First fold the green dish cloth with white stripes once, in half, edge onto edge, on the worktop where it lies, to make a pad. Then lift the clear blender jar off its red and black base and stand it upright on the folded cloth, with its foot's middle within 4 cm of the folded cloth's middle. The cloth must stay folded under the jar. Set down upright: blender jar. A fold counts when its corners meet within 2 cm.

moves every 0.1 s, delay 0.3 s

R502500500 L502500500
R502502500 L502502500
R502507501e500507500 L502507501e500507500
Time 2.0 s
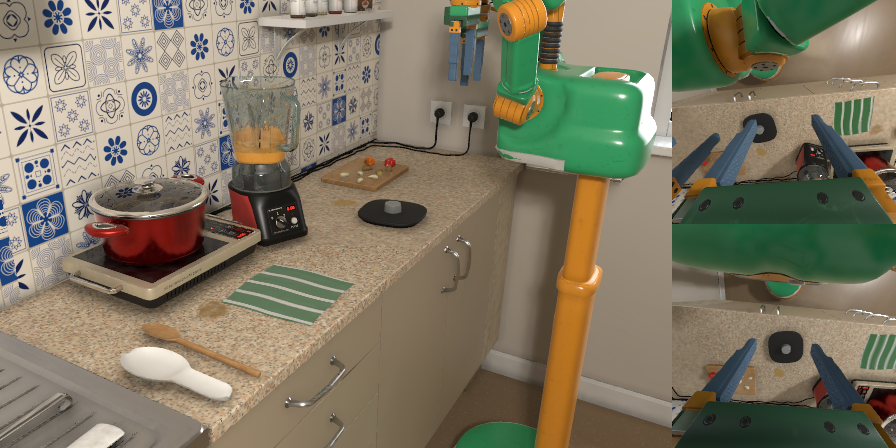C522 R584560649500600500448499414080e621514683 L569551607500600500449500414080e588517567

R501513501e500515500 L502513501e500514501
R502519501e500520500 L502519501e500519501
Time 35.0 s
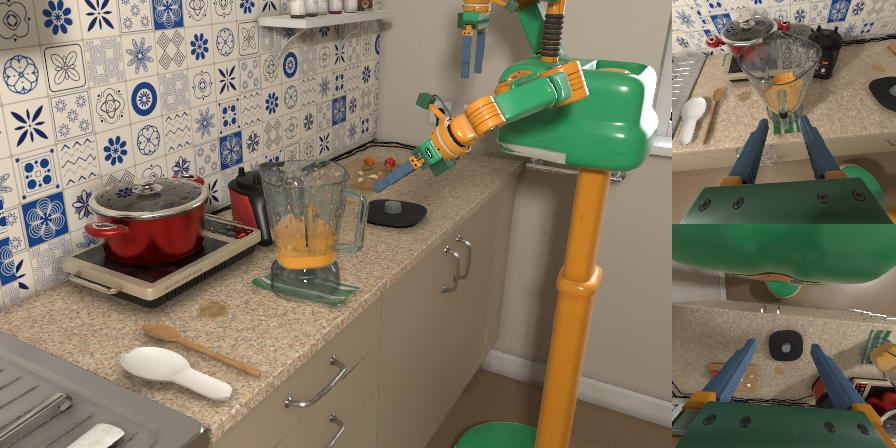C522 R585555649500600500448500414080e621510683 L523589538434563540551499586046e604543543

hold
hold
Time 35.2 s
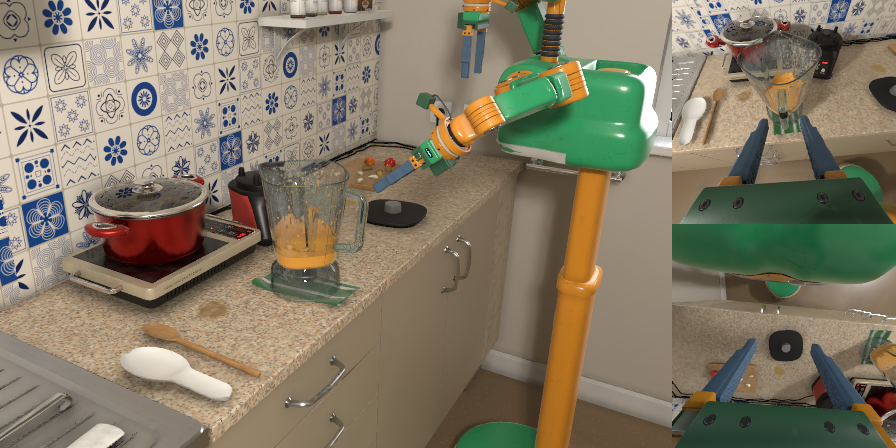C522 R585555649500600500448500414080e621510683 L523589538434563540551499586046e604543543

hold
hold
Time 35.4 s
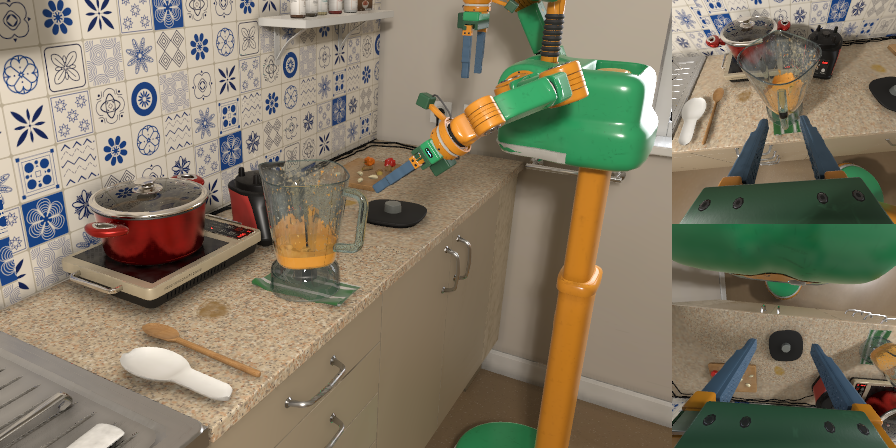C522 R585555649500600500448499414080e621510683 L523589538434563540551499586046e604543543

hold
hold
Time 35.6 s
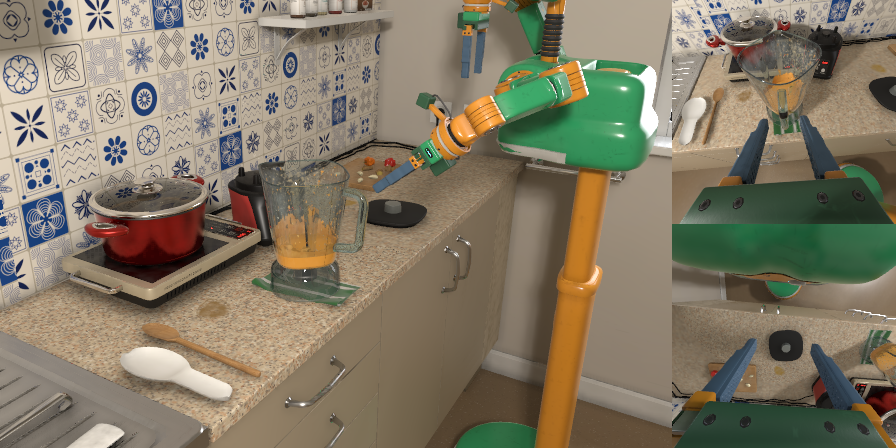C522 R585555649500600500448500414080e621510683 L523589538434563540551499586046e604543543

hold
hold
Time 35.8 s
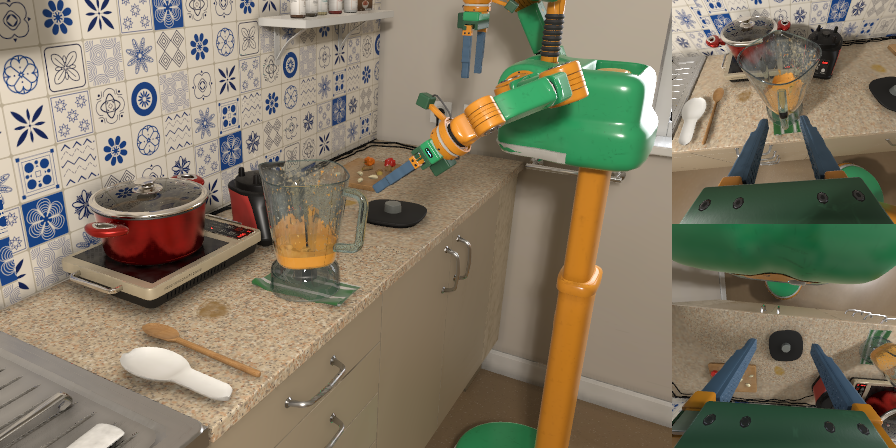C522 R585555649500600500448500414080e621510683 L523589538434563540551499586046e604543543

done
